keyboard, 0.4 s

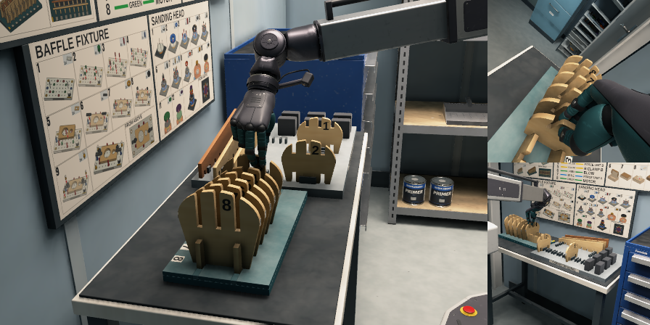R 19 372 980, -4 100 0, -33 -1 -94, 4, tips 15 38 121, 24 56 122, 6 58 122, -8 29 64, -16 31 57. Base. Camera 518, -1 36 93, 100 4 0

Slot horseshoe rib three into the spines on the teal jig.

> a1 f12 w1 x4
